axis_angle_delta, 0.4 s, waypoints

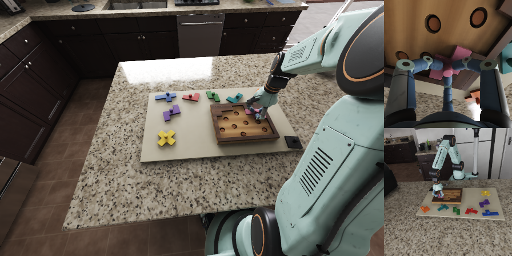R 420 -156 47, 0 0 -100, 98 -20 0, 20, tips 0 -19 132, 15 8 132, -15 8 131. Base. Camera 44 202 554, 54 -6 -84, -11 -99 0

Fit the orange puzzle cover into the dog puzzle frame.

position: 0.0 0.0 0.4; gripper: 2.8; thumb: 0.0 -0.3 0.1; index: 0.4 0.3 0.0; middle: -0.4 0.3 0.1
base: 0.0 0.0 0.0
